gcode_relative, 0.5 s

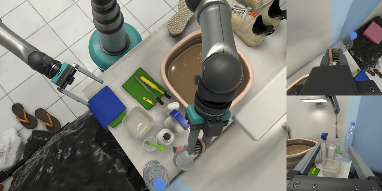R 466 42 250, 44 90 5, 90 -44 0, 78. L 628 355 413, 57 2 -82, 20 -97 12, 21. Camera 629 222 963, -22 -1 -98, -7 100 0

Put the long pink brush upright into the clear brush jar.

T2 G91 G1 X20.6 Y35.2 Z-39.6 A0.0 B-0.8 C11.9 S16.2
